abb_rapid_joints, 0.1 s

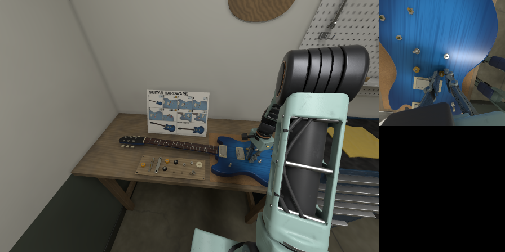R joints -7 35 -18 108 16 41 40, 498 -55 71, 0 1 -100, -86 -50 0, 16. Torso joints 424. Base. Head 15 42. Camera 0 157 687, 72 19 -67, 26 -97 0
MoveAbsJ [-7.2,34.5,-17.9,107.6,16.3,40.6,39.5], vmax, fine, tool0;
g_MoveTo 16.4;
Set_torso [424.2];
Set_base [0.0,0.0,0.0];
Set_head [15.0,42.0];

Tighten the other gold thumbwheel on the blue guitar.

MoveAbsJ [-11.6,35.3,-23.1,108.0,20.5,40.8,56.8], vmax, fine, tool0;
g_MoveTo 10.8;
Set_base [-0.2,-0.1,0.0];
